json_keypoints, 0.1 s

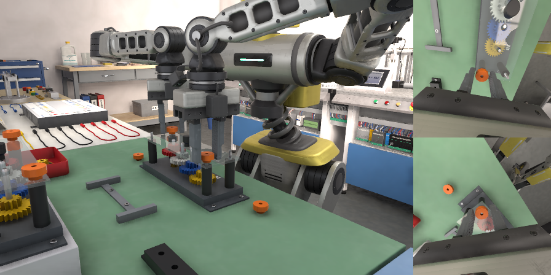R 299 -98 96, 0 0 -100, -79 61 0, 35. L 395 111 97, 0 0 -100, -96 29 0, 32. Base. Camera 817 516 285, -70 -67 -26, -69 72 0
{"right": {"points": [299.0, -98.4, 216.2, 321.0, -114.8, 96.2, 277.4, -81.1, 96.2]}, "left": {"points": [394.7, 111.7, 217.0, 370.0, 118.8, 96.9, 420.0, 103.8, 97.1]}, "base": [0.0, 0.0, 0.000]}

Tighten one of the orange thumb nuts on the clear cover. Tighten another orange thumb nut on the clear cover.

{"right": {"points": [299.1, -98.5, 216.3, 307.3, -104.1, 96.3, 291.3, -91.8, 96.3]}, "left": {"points": [394.8, 111.9, 217.2, 385.5, 114.4, 97.1, 404.7, 108.6, 97.2]}, "base": [0.0, 0.1, 0.000]}
